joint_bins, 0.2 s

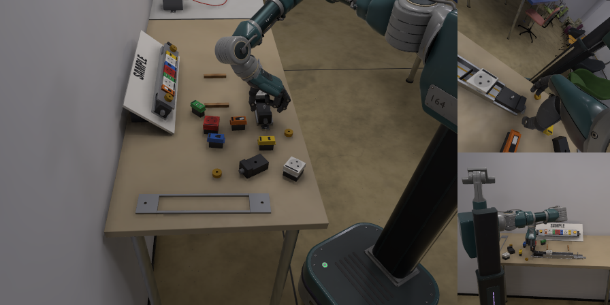R joints 86 92 -107 110 -72 98 42, 254 -400 75, -1 0 -100, -90 44 0, 60, tips 15 9 124, 24 84 125, 6 85 125, -10 41 62, -22 40 57. Torso joints 639. Base. Camera 790 294 744, -36 -61 -70, -87 49 2

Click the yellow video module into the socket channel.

125 106 132 133 137 119 153 161 128 128 128 128 128 128 128 128 128 128 128 129 128 128 128 128 128 128 128
